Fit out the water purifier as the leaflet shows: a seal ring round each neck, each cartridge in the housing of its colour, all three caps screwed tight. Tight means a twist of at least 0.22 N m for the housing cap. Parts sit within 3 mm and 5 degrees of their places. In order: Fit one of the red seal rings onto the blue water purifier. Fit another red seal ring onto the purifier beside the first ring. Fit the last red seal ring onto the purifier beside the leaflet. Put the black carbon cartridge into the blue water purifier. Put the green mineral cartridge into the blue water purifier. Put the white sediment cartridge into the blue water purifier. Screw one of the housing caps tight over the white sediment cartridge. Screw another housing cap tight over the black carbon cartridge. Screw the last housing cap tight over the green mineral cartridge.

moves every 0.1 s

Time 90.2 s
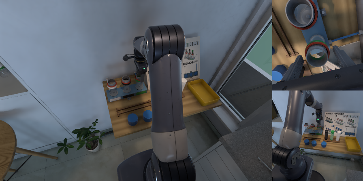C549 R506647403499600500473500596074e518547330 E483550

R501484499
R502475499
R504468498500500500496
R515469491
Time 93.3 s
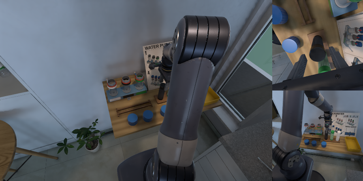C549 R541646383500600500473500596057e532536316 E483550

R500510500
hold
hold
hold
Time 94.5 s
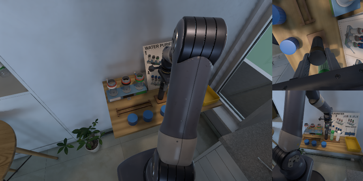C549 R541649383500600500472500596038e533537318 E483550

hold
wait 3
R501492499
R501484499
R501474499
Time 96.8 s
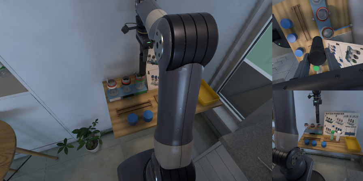C549 R510601391500600499473501596037e521532309 E483550

R459500509
R459503509
R462507509
R472513506
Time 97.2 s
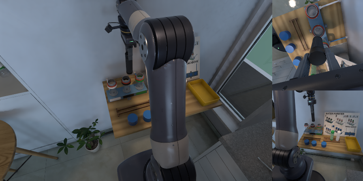C549 R489603396500600500472500596037e514537315 E483550

R486519503
R495519500
R499514499
R501507499
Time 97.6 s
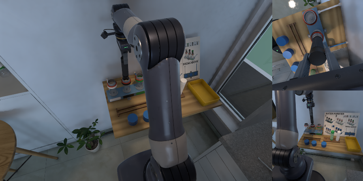C549 R485610397500600500472500596037e512538317 E483550

hold
hold
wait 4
R502498499
hold
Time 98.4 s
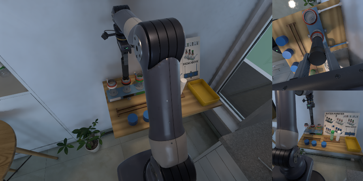C549 R485611397500600500472500596037e512538317 E483550

R501499499
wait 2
R500500498
R500501498
R500502498
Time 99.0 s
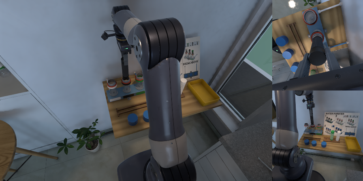C549 R485612397500600500472500596037e512538317 E483550

R500504498
R500505499
R501505499
R501505499
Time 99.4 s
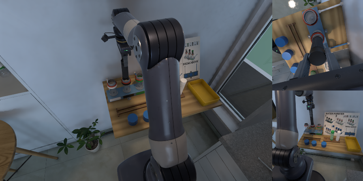C549 R485614396500600500472500596037e511538317 E483550

R501503499500501500500
R501502499
R501501499
hold
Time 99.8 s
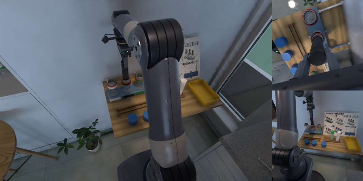C549 R485616396500600500472500596037e511539318 E483550

hold
R501503499
R501508500
R500514500
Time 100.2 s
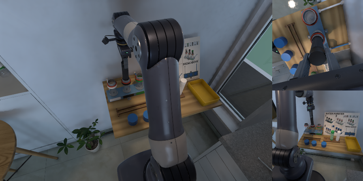C549 R485617396500600500472500596037e511539318 E483550

R500517499
R501520498
R501522499
R501523499499499500500
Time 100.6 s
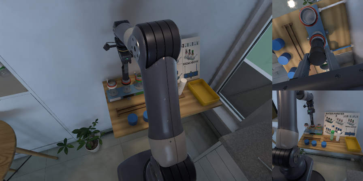C549 R485627396500600500472500596037e510540320 E483550

R502523499
R502520498
R501516499
R501511499
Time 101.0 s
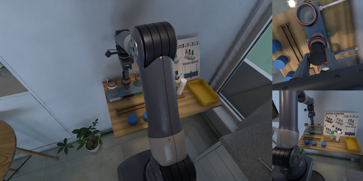C549 R485636396500600499472500596037e510543323 E483550

R501508499
R501505499
R501503499
R501503499
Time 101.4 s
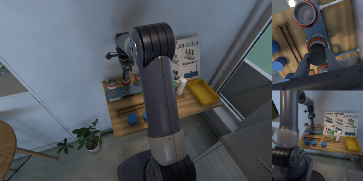C549 R485639396500600499472501596037e509543324 E483550

R501503499
R501503499
R501503499
R501503499
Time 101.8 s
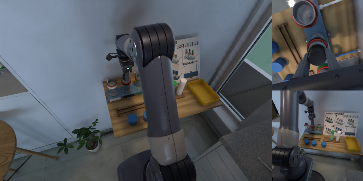C549 R485641397500600499472500596037e509544325 E483550

hold
R501500499
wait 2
R501500499
R501502499
hold
R501503499
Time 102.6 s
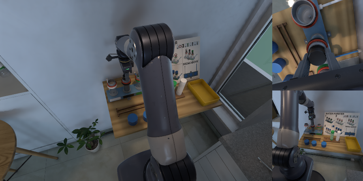C549 R485642397500600500472500596037e509544325 E483550

hold
R501504499
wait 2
R501501499
R501499499500500500521
hold
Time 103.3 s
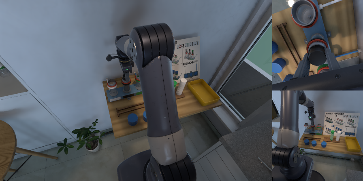C549 R485642396500600500472500596041e509544325 E483550

hold
hold
hold
hold
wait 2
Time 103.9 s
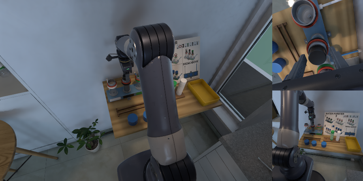C549 R485642397500600500472500596058e509544325 E483550

R501492499
R501483499
R501473499
R505468499
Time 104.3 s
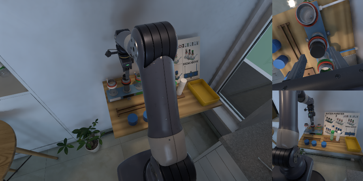C549 R486633396500600500472500596058e510542323 E483550

R518471497
R532478496
R541488495
R545497494
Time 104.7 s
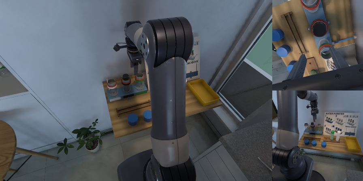C549 R497625395500600500472500596058e516538318 E483550

R545502494
R545503495
R546502495
R545502494
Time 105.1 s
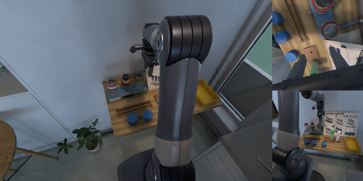C549 R517627393499600500472500596058e523535315 E483550

R545502494
R544503495
R544503495
R544503495
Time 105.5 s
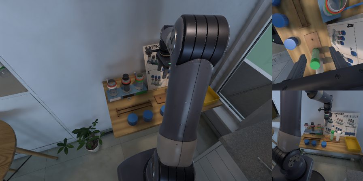C549 R539628390499600500472500596058e530535314 E483550

R545505495
R542509495
R534521495
R524532496
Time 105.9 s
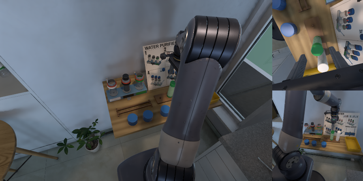C549 R555635388499600500472500596058e537536315 E483550

R512534498
R504530498
R500523499
R500516499
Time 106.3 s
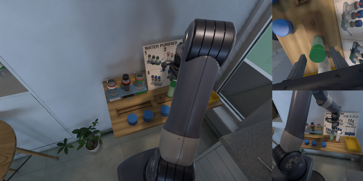C549 R557648388500600500472500596058e540540321 E483550

R500508499
hold
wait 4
R499500499
hold
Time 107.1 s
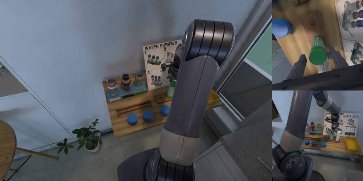C549 R557649388500600500472500596058e540540321 E483550

hold
hold
R500499500500500500493
R500499501
R500499501500500500493
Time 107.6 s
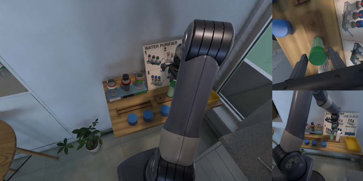C549 R557649388500600500472500596051e540541322 E483550

R500499500500500500493
R500499499500500500493
R500499499500500500493
R500500499500500500493
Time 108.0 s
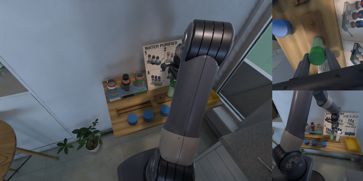C549 R557649388500600499472501596038e540541322 E483550

R500500499500500500493
hold
hold
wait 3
R500493499
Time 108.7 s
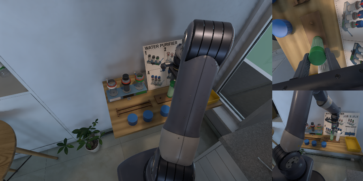C549 R557649388500600500472500596037e540541322 E483550

R500483499
R500472500
R500464500
R500459500
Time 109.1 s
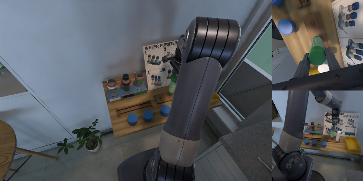C549 R557636388500600499472501596037e539537317 E483550

R500456500
R500454499
R499453500
R496454501
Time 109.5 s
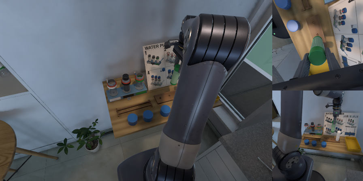C549 R557618388500600500472500596037e537534310 E483550

R491457503
R479463507
R468474509
R460485511
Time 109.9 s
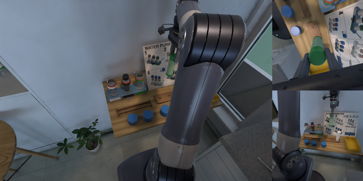C549 R546602392500600499472501596037e533533309 E483550

R457494512
R455499513
R455500512
R455499512
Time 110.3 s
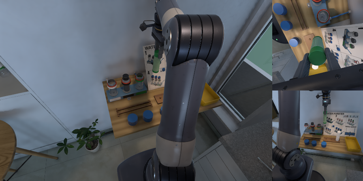C549 R529601397500600499472501596037e527534313 E483550

R456499512
R457503511
R460509510
R472517507
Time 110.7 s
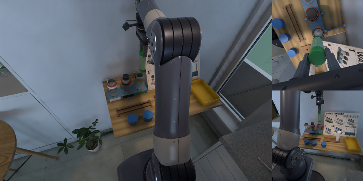C549 R508604403500600499472501596037e521538319 E483550

R486522504
R497520501
R500515499
R501507499
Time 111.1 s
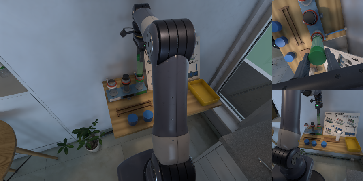C549 R506612404500600499472501596037e519540321 E483550

R501501499
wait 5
R501498499
hold
hold
R501499499
hold
hold
R501501498
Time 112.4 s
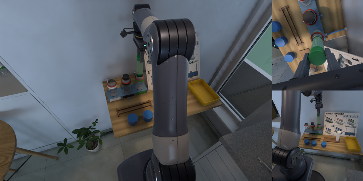C549 R506612404500600499472501596037e519540321 E483550

R501503498
R500504498
R500505499500501500500
R500505499
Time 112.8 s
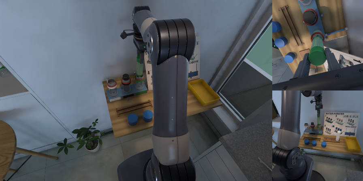C549 R506614403500600499472501596037e519540322 E483550

R501504499
R501502499
R501501499
hold
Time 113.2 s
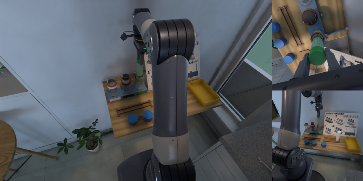C549 R506616403500600499472501596037e519540322 E483550

hold
hold
R500503499
R501508499
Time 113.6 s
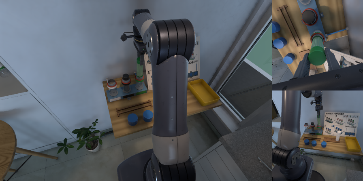C549 R506617403500600499472501596037e519540322 E483550

R501513499
R501516499
R500520499
R500523499
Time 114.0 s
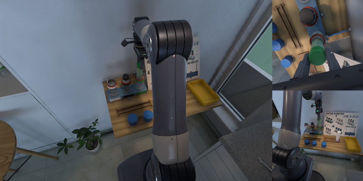C549 R506626403500600499472501596037e519541324 E483550

R500523499
R500522499
R500519499501500501500
R500516499
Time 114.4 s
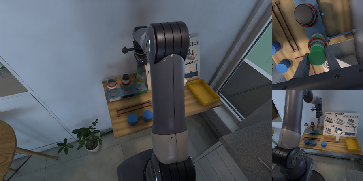C549 R506635403500600500472500596037e518543326 E483550

R500512499
R500509499
R500505500
R500502500
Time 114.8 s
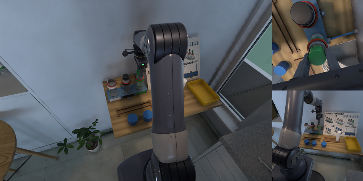C549 R506639403500600500472500596037e518544328 E483550

R500503499
R500504499
R500504499
R500504499
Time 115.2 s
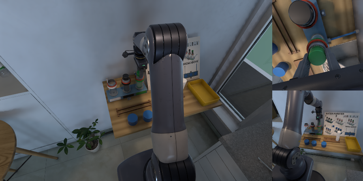C549 R506641403500600500472500596037e518545328 E483550

R500503499
R500501499
hold
R500502499
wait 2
R500500499
R500498499500500500521
hold
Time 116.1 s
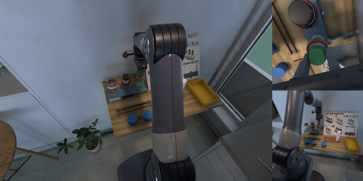C549 R506642403500600500472500596041e518545328 E483550

hold
hold
hold
hold
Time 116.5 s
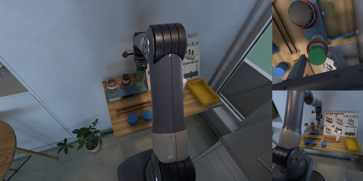C549 R506641403500600500472500596058e518545328 E483550

R501491500
R501482500
R502472498
R506467497
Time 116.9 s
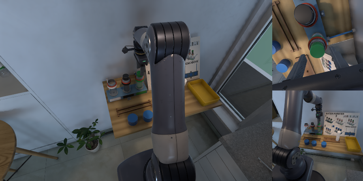C549 R506634403500600500472500596058e518543326 E483550

R521471496
R537481495
R545492493
R547499493
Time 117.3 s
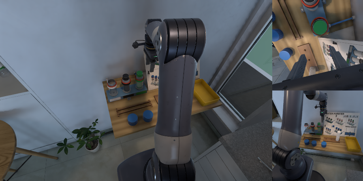C549 R523626401500600500472500596058e524539321 E483550

R546503493
R547503493
R548502493
R547502493
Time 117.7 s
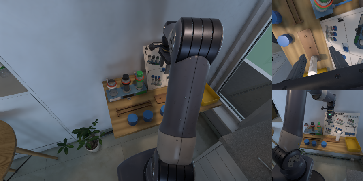C549 R543627398499600500472500596058e532538320 E483550

R547503492
R547504492500499500500
R546505493
R544509494
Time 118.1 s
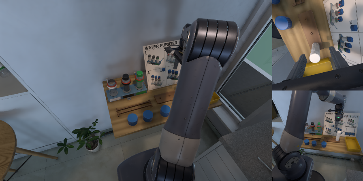C549 R563629395499600500471500596058e540539319 E483550

R537520495
R527531495
R514534497
R504531498
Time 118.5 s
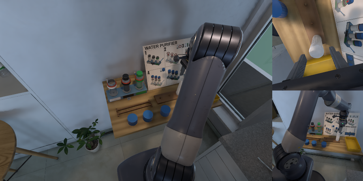C549 R573643394499600500472500596058e547543323 E483550

R500524499
R500517499
R500509499
hold
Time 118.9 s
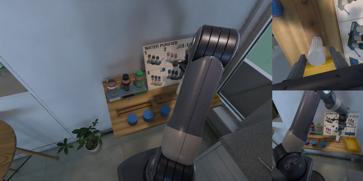C549 R573649393499600500472500596058e548546326 E483550

hold
hold
hold
R499499500
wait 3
R500499498500500500493
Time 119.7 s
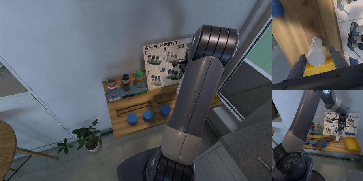C549 R573649394499600500472500596058e548546326 E483550

R501499497
R501499498
R500499499500500500493
hold
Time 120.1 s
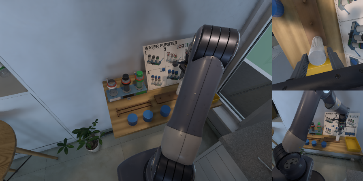C549 R573649393499600500472500596047e548546326 E483550

R500500499500500500493
hold
R500500499500500500493
hold
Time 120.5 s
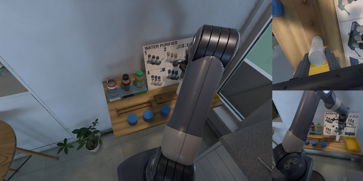C549 R573649393499600500472500596037e548546326 E483550

hold
R500491499
R500482500
R501472500
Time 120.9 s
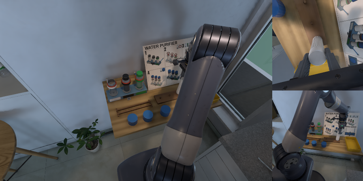C549 R573645393499600500472500596037e547544324 E483550

R501465500
R501458499
R500454499
R500453498
